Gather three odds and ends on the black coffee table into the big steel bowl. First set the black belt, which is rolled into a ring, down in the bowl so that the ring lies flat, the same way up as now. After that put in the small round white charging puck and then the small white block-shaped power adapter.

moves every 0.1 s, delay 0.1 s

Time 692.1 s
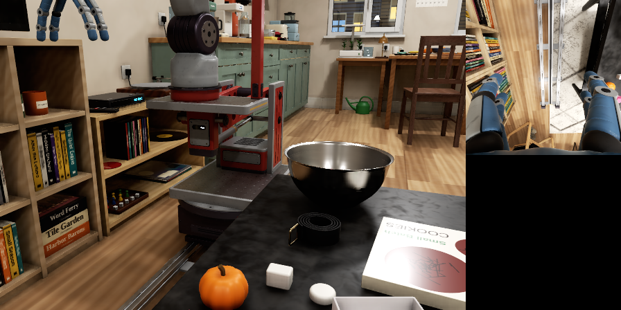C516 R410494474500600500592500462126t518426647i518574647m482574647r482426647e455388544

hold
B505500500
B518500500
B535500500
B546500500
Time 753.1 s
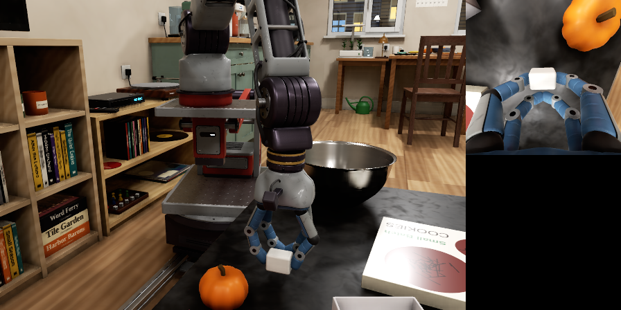C516 R520583391500600499407500536033t519475645i518524646m482503646r482494645e505443445

R500497500
hold
hold
hold
R500495500
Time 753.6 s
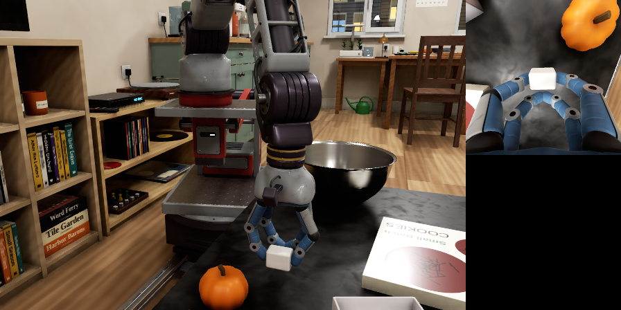C516 R520582391500600499407500536033t519475645i518524646m482503646r482494645e505443445

R500491500
R501485500500499499500
R501482500
R502476501501499500500
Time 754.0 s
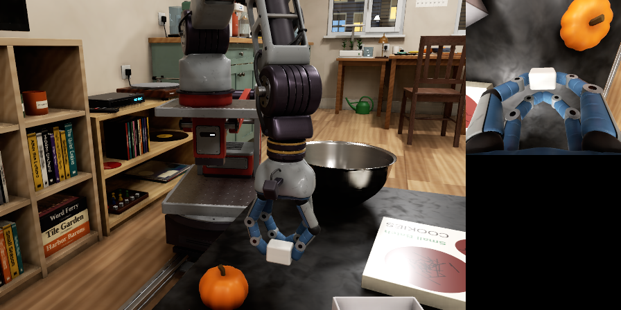C516 R520578391500600499406501535033t519475645i518524646m482503646r482494645e505439447

R503473503501498500500
R504471504
R505471506500498500500
R507473509500496500500
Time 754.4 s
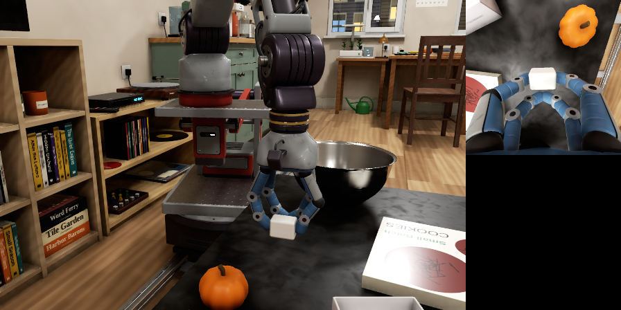C516 R522566392501600500406501533033t519475645i518524646m482503646r482494645e504430453

R509476513500495500500
R511479517501495500500
R512481520501496500500
R513483521500495500500
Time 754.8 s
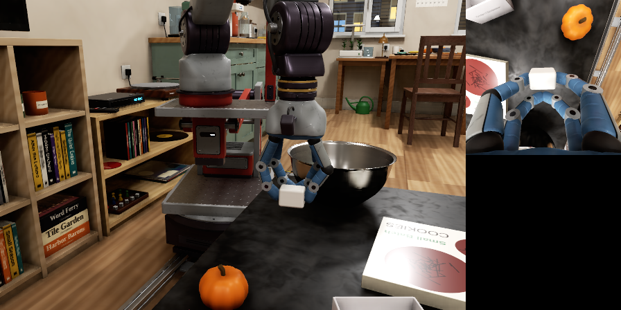C516 R526556399501600500403500526033t519475645i518524646m482503646r482494645e506422460

R514485521500494500500
R515489522500494500500
R515493524500494500500
R515496525501494500500
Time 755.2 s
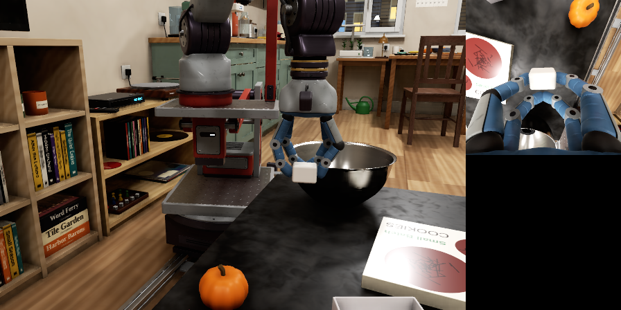C516 R532550408500600500402501518033t519475645i518524646m482503646r482494645e509415467

R515497525501494500500
R516498525501494500500
R516498524501493500500
R516499524501493500500
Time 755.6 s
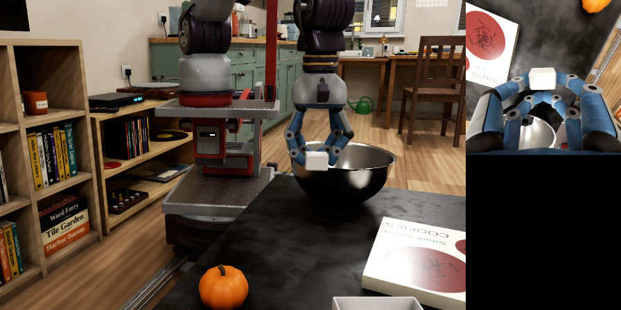C516 R539549419500600501400500508033t519475645i518524646m482503646r482494645e512412473

R516499525501493500500
R517498525501493499500
R516499525501494499500
R516499526502494500500
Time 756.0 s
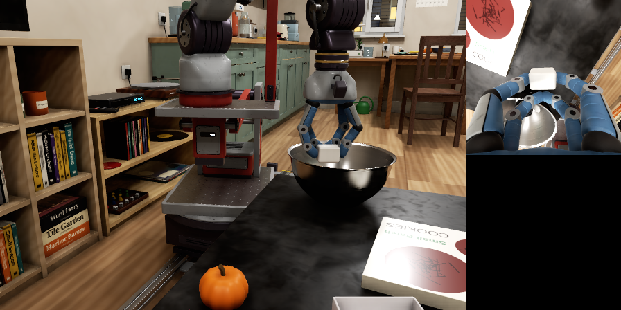C516 R546548430501600502400501498033t519475645i518524646m482503646r482494645e516410478

R517499525502493500500
R517499525501493500500
R516500525501493500500
R515501525501493500500
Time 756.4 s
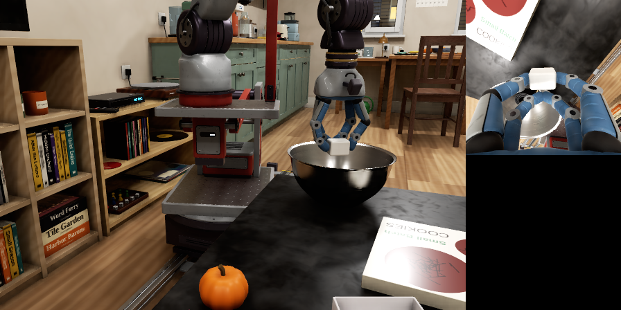C516 R553548441500600503401500488033t519475645i518524646m482503646r482494645e521408484

R514502525501493500500
R514503525501493500500
R514505525502493500500
R514507525502494500500
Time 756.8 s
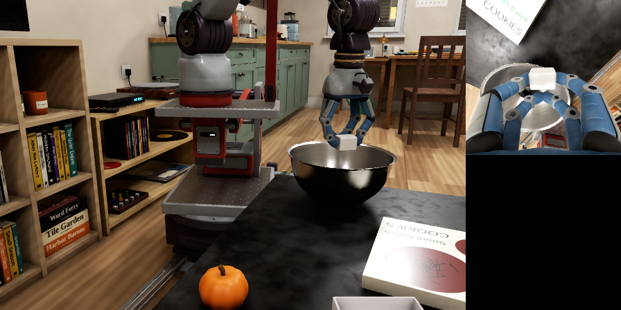C516 R560549452499600505403500477033t519475645i518524646m482503646r482494645e525408488

R515509524501494500500
R514512523501493500500
R513515521502493500500
R510519516502495500500
